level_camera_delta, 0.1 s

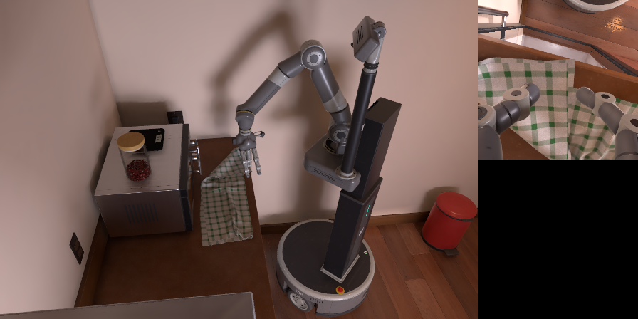R 15 1183 1421, 0 100 1, 30 1 -95, 44, tips 0 -35 176, 30 125 157, 0 32 178, -30 124 157. Camera 2166, -1 64 77, 100 1 0

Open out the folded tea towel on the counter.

R502513497500499500499t500500500i500500500m500500500r500500500
